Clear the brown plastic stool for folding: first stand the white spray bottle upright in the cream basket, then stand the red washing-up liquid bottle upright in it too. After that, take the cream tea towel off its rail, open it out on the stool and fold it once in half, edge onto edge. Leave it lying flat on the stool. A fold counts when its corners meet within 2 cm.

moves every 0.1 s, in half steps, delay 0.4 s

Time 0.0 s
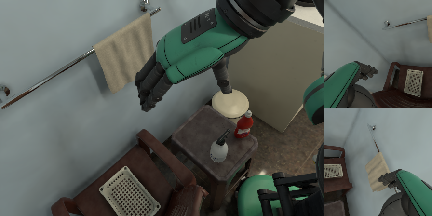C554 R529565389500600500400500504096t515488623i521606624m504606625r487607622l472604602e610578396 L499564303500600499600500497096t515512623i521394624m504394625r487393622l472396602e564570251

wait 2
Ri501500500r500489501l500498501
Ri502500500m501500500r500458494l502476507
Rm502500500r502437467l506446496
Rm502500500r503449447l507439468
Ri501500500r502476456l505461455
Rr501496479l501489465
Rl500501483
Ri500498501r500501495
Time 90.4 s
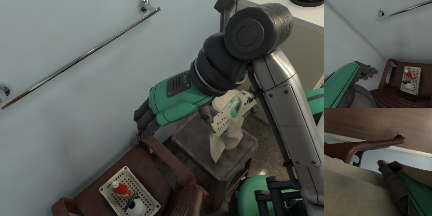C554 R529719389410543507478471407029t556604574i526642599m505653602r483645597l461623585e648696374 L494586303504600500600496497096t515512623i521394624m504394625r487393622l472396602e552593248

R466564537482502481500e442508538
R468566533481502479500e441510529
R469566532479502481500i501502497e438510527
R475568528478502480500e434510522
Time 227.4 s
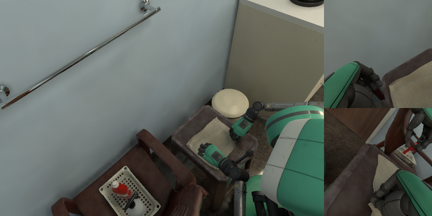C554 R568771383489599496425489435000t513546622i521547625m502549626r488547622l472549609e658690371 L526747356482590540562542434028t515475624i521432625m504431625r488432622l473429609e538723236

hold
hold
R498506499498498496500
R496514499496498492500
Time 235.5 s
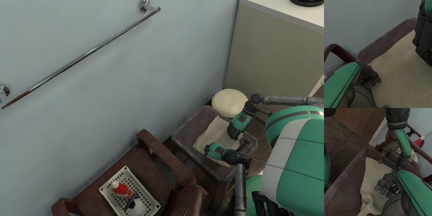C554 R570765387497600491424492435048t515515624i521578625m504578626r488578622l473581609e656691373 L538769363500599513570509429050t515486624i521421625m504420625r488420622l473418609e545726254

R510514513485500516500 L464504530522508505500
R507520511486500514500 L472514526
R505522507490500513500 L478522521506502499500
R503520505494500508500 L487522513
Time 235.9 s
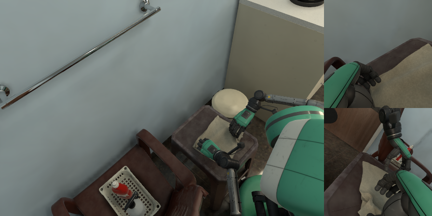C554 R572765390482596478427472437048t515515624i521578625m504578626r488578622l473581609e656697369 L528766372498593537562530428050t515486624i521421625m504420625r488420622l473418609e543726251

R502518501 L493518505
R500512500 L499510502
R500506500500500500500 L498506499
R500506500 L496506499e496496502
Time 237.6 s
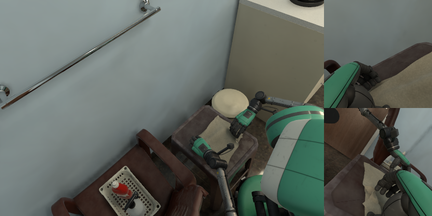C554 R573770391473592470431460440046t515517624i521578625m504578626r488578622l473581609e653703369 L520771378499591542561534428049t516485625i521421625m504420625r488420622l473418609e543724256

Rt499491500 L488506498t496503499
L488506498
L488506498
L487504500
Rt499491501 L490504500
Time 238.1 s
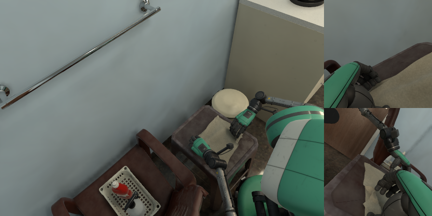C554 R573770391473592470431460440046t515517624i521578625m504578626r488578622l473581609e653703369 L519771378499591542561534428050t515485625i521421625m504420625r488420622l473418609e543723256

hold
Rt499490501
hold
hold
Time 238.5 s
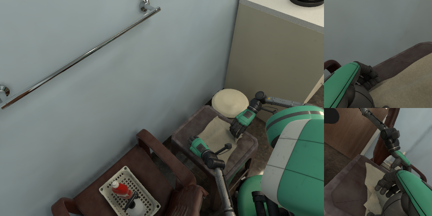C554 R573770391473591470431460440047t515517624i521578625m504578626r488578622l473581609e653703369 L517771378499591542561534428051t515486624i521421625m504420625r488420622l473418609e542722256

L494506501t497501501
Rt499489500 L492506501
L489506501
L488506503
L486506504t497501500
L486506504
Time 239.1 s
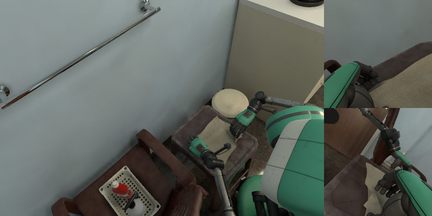C554 R573770391473591470431460440047t515516625i521578625m504578626r488578622l473581609e653703369 L517771378499591543561534428051t515487624i521421625m504420625r488420622l473418609e542722257

L488506503t497500499
Rt499489500 L488506503
L489506504
Rt499488500 L490504503
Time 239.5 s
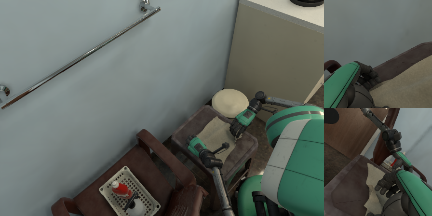C554 R573770391473591470431460440047t515516625i521578625m504578626r488578622l473581609e653703369 L515771379499591542561534428051t515486625i521421625m504420625r488420622l473418609e541721258

hold
hold
L497504500
hold
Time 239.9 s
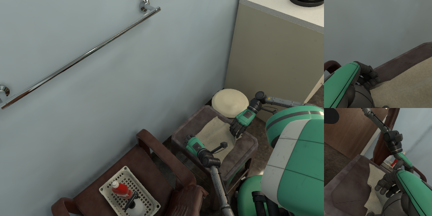C554 R573770391473591470431460440047t515516625i521578625m504578626r488578622l473581609e653703369 L513771380499591542561534428050t515486624i521421625m504420625r488420622l473418609e541720260

hold
R502504501t500488499
R502498501
R502490501
R502484501 L497504498t497500501
R500480497t500501501 L494504495
R501480493t500509501 L491504493
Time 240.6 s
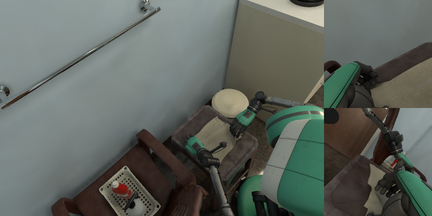C554 R573770391473591470431460440048t515515624i521578625m504578626r488578622l473581609e653703369 L512771380499591542561534428050t515486624i521421625m504420625r488420622l473418609e541720260

R500482490t500510501 L487500490t498502500
R497484488 L492494488t499498500i500503500m500502500r500503500l500503500
R496488486 L500484487499500502500t501492499i500508500m500508500r500509500l500509500
R494492485 L512476484498498503500t502488499i500512500m500512500r500512500l500512500
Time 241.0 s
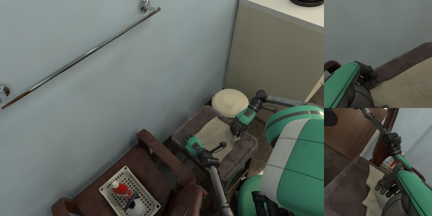C554 R573767391473591470431460440059t515505624i521578625m504578626r488578622l473581609e654701369 L512771380499591542561534428049t514484625i521421625m504420625r488420622l473418609e541720260

R496496486 L528476471496498505500t501488500i500512500m500512500r500513500l500512500e493508464
R494498488 L541482458493498505500t501490500i500511500m500511500r500506500l500505500
R494500488 L547486451492496507500t501493498i500505498m500502499r500505500l500505500
R494502488 L551490449492496507500t500501500i500502500m500501500l500502500
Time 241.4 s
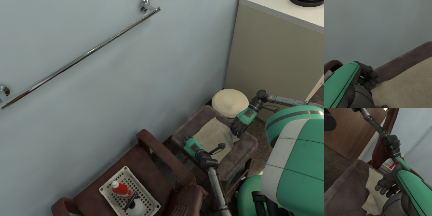C554 R572764388473591470431460440049t515514625i521578625m504578626r488578622l473581609e656700367 L511770378499591542561534428044t514482625i521424625m504423625r488423622l472422609e539720257

R494502488 L551492449491496508500t500499500i500502500m500501500r500503500l500504500
R493502489 L549498452489496507500t501485496i500509498m500506499l500502500
R495504491 L548506456489496507500t500500501i500501500m500501500e509512469
R496506492 L544514458489498507500t500497499i500502500m500501500
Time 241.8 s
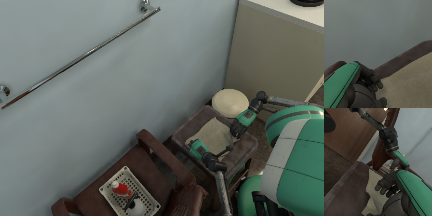C554 R571764385473591470431460440049t515515625i521578625m504578626r488578622l473581609e656699366 L519765368493592538561534428016t516468623i521438625m504436625r488436622l472433609e540724246

R496504492 L542520460489498507500t499507502i500496501
R496504492 L540520463491496505500i500498501m500501501
R498504493 L534516471493496505500
R499502494 L525512479493498505500
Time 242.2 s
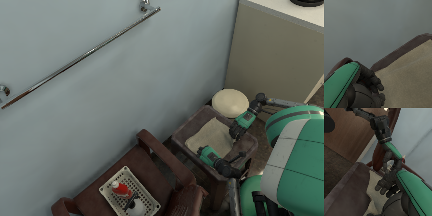C554 R570764383473591470431460440049t515515625i521578625m504578626r488578622l473581609e656700366 L527765359488594533561533428005t516461622i521443624m504439624r488438622l472436609e542726240

L513506490
hold
R500500500
hold
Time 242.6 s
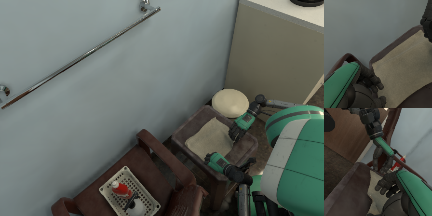C554 R569765382473591470431460440049t515515625i521578625m504578626r488578622l473581609e656700365 L535769351482595526561532428014t515467624i521439626m504439626r488438622l472436609e545730235

R498502499 L498500499
R494506498 L495506496497500498500
R488510496 L491512493495500496500
R488512496 L488518493495500493500
R490512497 L489518494495500496500
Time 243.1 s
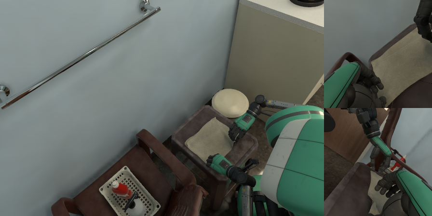C554 R569765381473591470431460440049t515515625i521578625m504578626r488578622l473581609e656700365 L536769350481595525561531427014t515467624i521439626m504439626r488438622l472436609e546730235

R494508498 L492514497e493496502
R498504499 L496510502
R500504500 L493508505
L492506507t500502501
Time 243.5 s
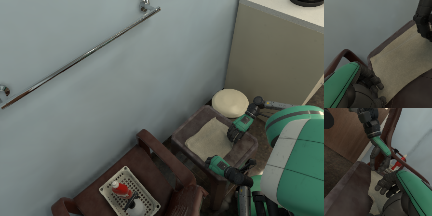C554 R567768381473591470431460440049t515515625i521578625m504578626r488578622l473581609e655701366 L534772348484596522562527426014t515467624i521439626m504439626r488438622l472436609e545730234

R500504500 L491506508498500499500t500503501
R500504500 L491506508497500498500
R500504500 L492508507492500491500t500504502
R500506500 L495508503486498486500
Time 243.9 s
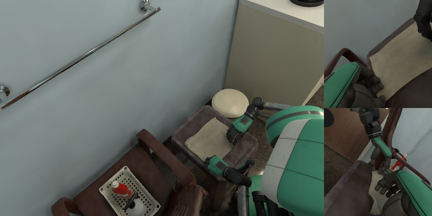C554 R566769380473591470431460440049t515515625i521578625m504578626r488578622l473581609e654702367 L533773349484596521562527426012t515466624i521439626m504439626r488438622l472436609e544729235

R499508502 L495510503480500484500t500505502
R499508502 L495510503480500484500t500505501
R502506504 L498510503484500488500t500506501
R505506507t500499500e498506496 L500510500491500493500
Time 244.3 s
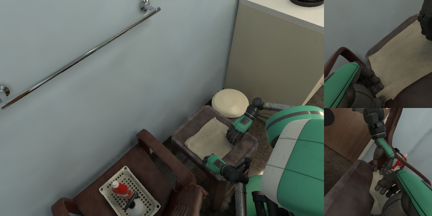C554 R566770380473591470431460440049t515515625i521578625m504578626r488578622l473581609e654703367 L532773350488598518563521425012t515466624i521439626m504439626r488438622l472436609e543728237

R508506509t500497500e498506496
R510504510e498504499 Lt501506501
R508502512t499494500 Lt500507501
R508502512t499493500
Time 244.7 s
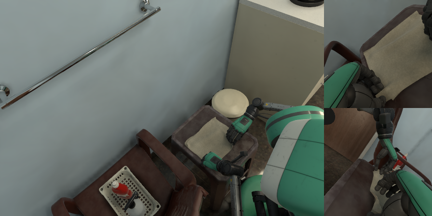C554 R567771381473592470431460440045t515518624i521578625m504578626r488578622l473581609e654703367 L532773351498600506564506423012t514466624i521439626m504439626r488438622l472436609e541726243

R508502512t499492500
R507502511t499492500 Lt500507501
R503502510
R501504508t499492501 Li500500499
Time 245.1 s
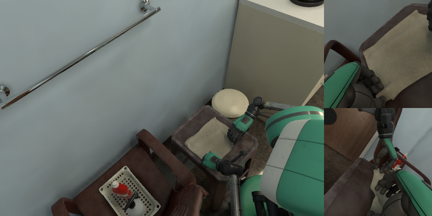C554 R568771383473592470431460440045t516519624i521578625m504578626r488578622l473581609e654703367 L531774351498600505564505423013t515467624i521439626m504439626r488438622l472436609e541726244

R499504507
R498504506t498492501
R496504505
Rt497491500
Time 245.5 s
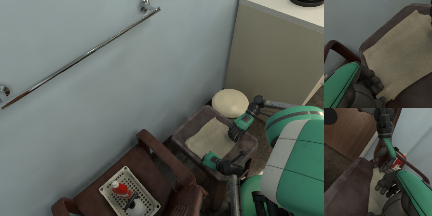C554 R569771385473591470431460440047t516517624i521578625m504578626r488578622l473581609e654703367 L531774351498600505564505423014t515468624i521439626m504439626r488438622l472436609e541725244

Rt496491500 Lt501499500m500502499r500505500l500505500
Lt501494499i500502500m500503499r500506500l500506500
Lt501491498i500503499
Rt496491500 Li500503499m500502499
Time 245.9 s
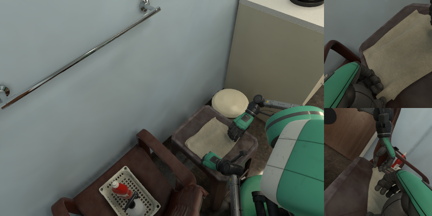C554 R569771386473591470431460440047t517516624i521578625m504578626r488578622l473581609e653703368 L531774351498600505564505423014t515468624i521439625m504439626r488438622l472436609e541725244

Rt495491500 Lt500497499r500502500l500501500
Lt500501500i500500501m500501500
Lt500502501m500500501
Lt499504501i500499501
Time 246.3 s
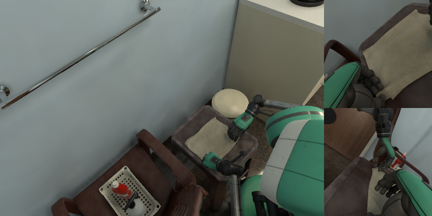C554 R569770386473592470431460440047t516516624i521578625m504578626r488578622l473581609e653703368 L532774351498600505564505423006t516462623i521441624m504442625r488443622l472442609e541726244

L501502498502500501500t499503501l501501500
L502498497505500504500r500501500l501502500
L503494492511500509500
Rt495491501 L503488490514500514500l500501500e505504468
L506488487518500517500e506506464
L506490487518500517500t500503501i500498500m500497500r500492500l500494500e511508463
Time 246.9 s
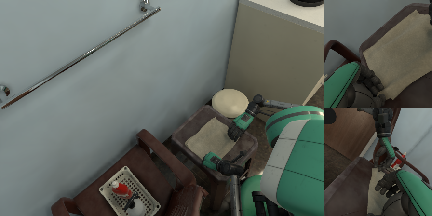C554 R569770386473592470431460440048t515516624i521578625m504578626r488578622l473581609e653703368 L532774351498600505564506423007t516463623i521441625m504442625r488445622l472443609e541726244

L505496491514500511500e511510473
Rt496491499 L502498497i500499500m500497500l500493500
hold
hold
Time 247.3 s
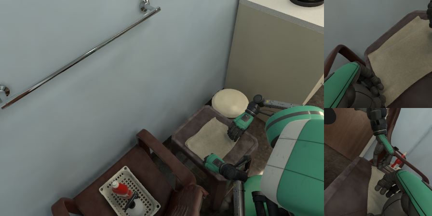C554 R569770386473592470430460440048t515515625i521578625m504578626r488578622l473581609e653703368 L532771349488598517563521425009t515465624i521440625m504442625r488446622l473444609e542728236

L503504500502500501500
L506510499505500504500
Rt496491500 L507514498
L504514498
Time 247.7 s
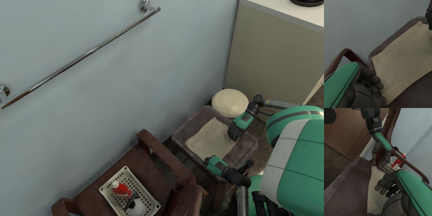C554 R569770386473592470430460440048t515515625i521578625m504578626r488578622l473581609e653703368 L532771348485596522562526426014t515467625i521439625m504439625r488438622l473437609e543728234

L504508498502500501500
L507508498
L510508497t500503500
L511506499
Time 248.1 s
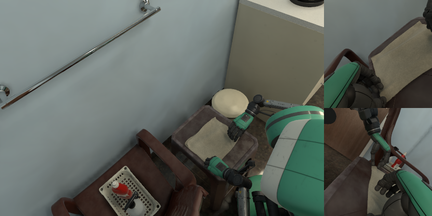C554 R569770386473592470430460440048t515515624i521578625m504578626r488578622l473581609e653703368 L533772348483596524562529427014t515467625i521439625m504439625r488438622l473436609e544729233

L510504503t501506501
L511504506t501507502
L511504509t501507502
L513506510t501507502
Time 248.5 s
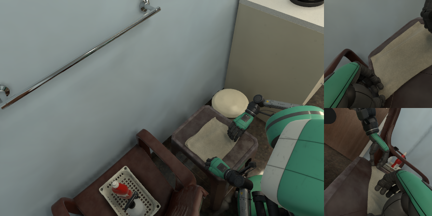C554 R569770386473592470431460440048t515515624i521578625m504578626r488578622l473581609e653703368 L534773347483595525561530427010t514464623i521439625m504439625r488438622l473436609e545730232

L511506512t502507502
L511506512t502507502
Rt497491500 L511508509t502507502
L509508507t502507502
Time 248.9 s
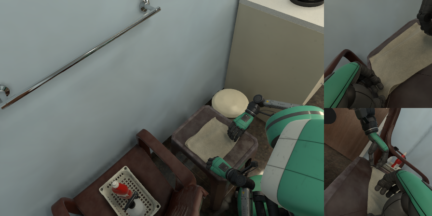C554 R569770386473592470430460440048t515515624i521578625m504578626r488578622l473581609e653703368 L537773348483595525561530427012t514466624i521439625m504439625r488438622l473436609e546731234

hold
Lt503508502
hold
hold
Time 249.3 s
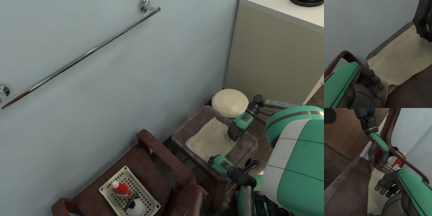C554 R569770386473592470431460440048t515515624i521578625m504578626r488578622l473581609e653703368 L538773350482595525561530427013t514466624i521439625m504439625r488438622l473436609e547731235

L500510500494500495500t503508502
Rt497492500 L499510502487500490500
L498512503483500486500t503509502e484488526
L499512504480500484500
L498512503479500481500
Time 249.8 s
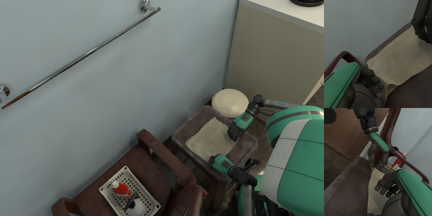C554 R569770386473592470431460440048t515515624i521578625m504578626r488578622l473581609e653703368 L539772351482595525561530427013t514467624i521439625m504439625r488438622l473436609e547731236

Rt498492500 L498512503481500482500t503510502
L496512499486500489500
L494510495492498494500
L491510493t501509501
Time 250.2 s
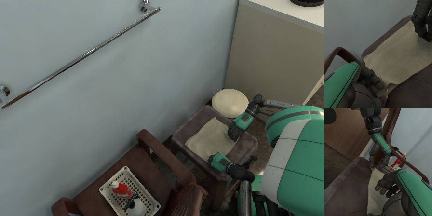C554 R569770386473592470431460440048t515515624i521578625m504578626r488578622l473581609e653703368 L539773351490598514563517424013t515466624i521439625m504439625r488438622l473436609e545729240

L489510491498500499500t499509501
L487510490
L486510489t496506501
L486510489t496504501
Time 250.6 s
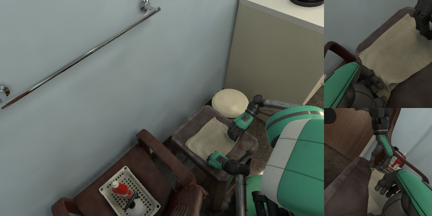C554 R569770386473592470431460440048t515515624i521578625m504578626r488578622l473581609e653703368 L538773351499600505564505424014t518468625i521439625m504439625r488438622l473436609e543727244

L486510492t495502500
L488512493t495501500
L489512494t495500500
Lt495499500
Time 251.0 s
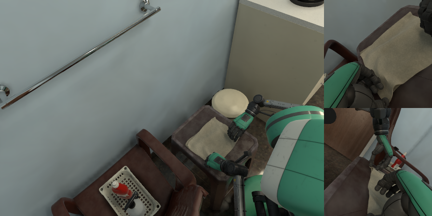C554 R569770386473592470431460440048t515515624i521578625m504578626r488578622l473581609e653703368 L536773349499600505564504423019t519473625i521439625m504439625r488438622l473436609e542727243

Lt496498500
L498510496t496498500
Lt497498500
hold
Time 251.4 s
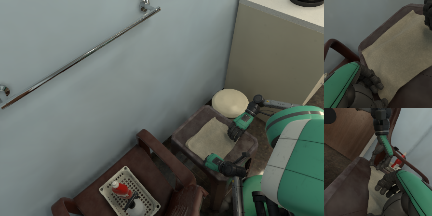C554 R569770386473592470431460440048t515515624i521578625m504578626r488578622l473581609e653703368 L534773349500600505564504423019t516472625i521439625m504439625r488438622l473436609e542727242

Lt499499500
Rt498493500
L498510496503500505500t500499500
L501508496510500510500
L502508494516500515500t501499500
L504506495521500519500e513512467
